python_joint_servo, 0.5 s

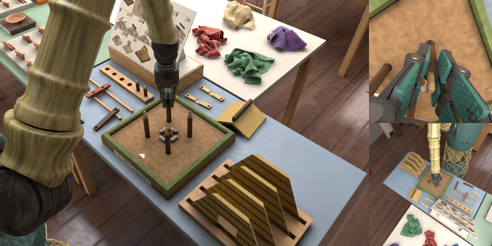R joints 145 12 -4 117 -16 -27 -11, 647 -322 113, 1 0 -100, 25 -97 0, 13. Torso joints 625. Base. Camera -172 -583 877, 68 16 -72, 24 -97 0
arm.servo_j([2.529, 0.205, -0.070, 2.047, -0.279, -0.471, -0.185])
arm.gripper.move(0.013)
torso.move(0.625)
base.move(0.000, 0.000, 0.000)

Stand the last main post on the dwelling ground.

arm.servo_j([2.504, 0.203, -0.071, 2.046, -0.281, -0.444, -0.183])
arm.gripper.move(0.008)
